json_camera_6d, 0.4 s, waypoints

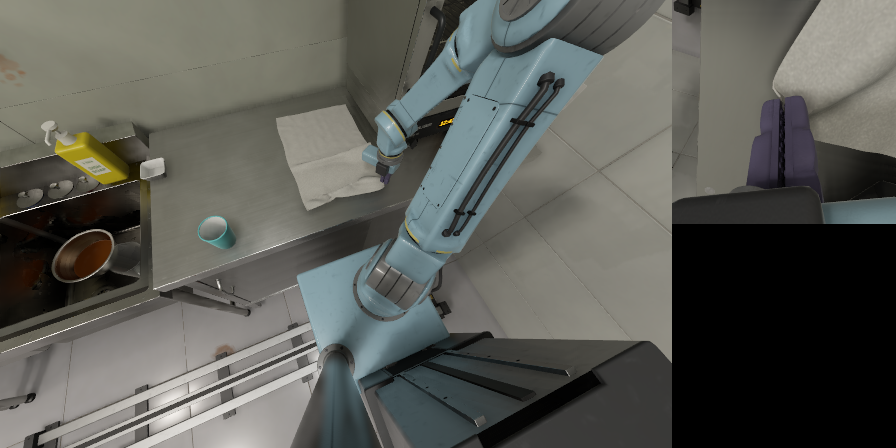R 151 -138 689, 6 49 87, -79 -50 34, 1. Camera 608, 0 -45 -90
{"arm": {"position": [0.151, -0.138, 0.689], "rotation": [-0.606, 0.711, -0.356, -0.793, -0.505, 0.342], "gripper": 0.001}}

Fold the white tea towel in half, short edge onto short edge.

{"arm": {"position": [0.186, -0.118, 0.713], "rotation": [-0.607, 0.708, -0.362, -0.793, -0.502, 0.347], "gripper": 0.012}}
